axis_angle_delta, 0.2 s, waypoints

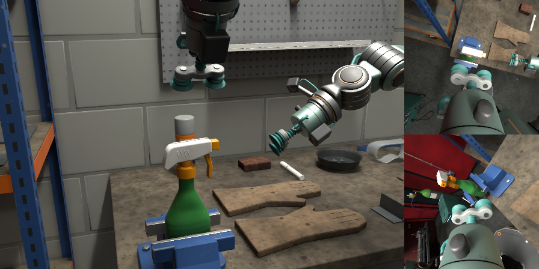R 481 -209 252, 59 61 -53, 25 -76 -60, 40. L 538 -24 392, 33 -32 -89, -69 -73 1, 40. Camera 285 415 465, 47 -84 -28, -87 -49 -2

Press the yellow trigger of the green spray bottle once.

done
